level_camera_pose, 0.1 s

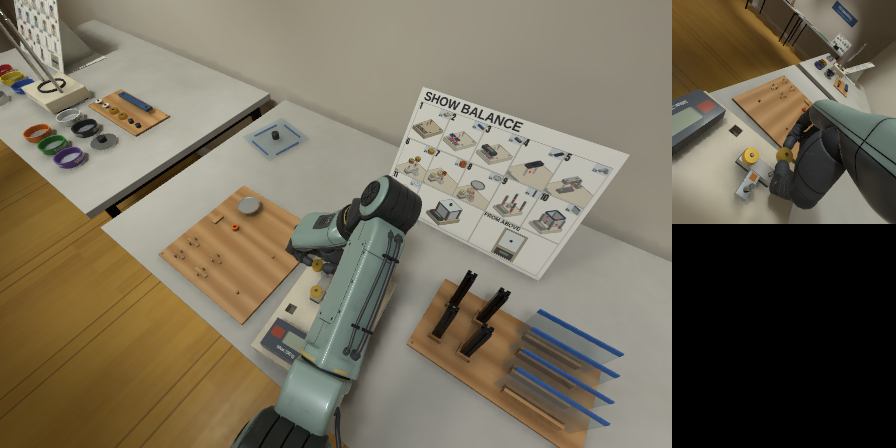R -53 580 335, 0 100 1, -91 -1 41, 9, tips 22 36 129, 24 74 131, 8 53 78, -13 50 69. Base. Camera 661, -2 79 61, 100 3 0
R487645334500600501409499541009t500500500i500500500m500500500r500500500 B500500500

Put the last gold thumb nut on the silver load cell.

R491646333500600500406500533005t500502499i500497499
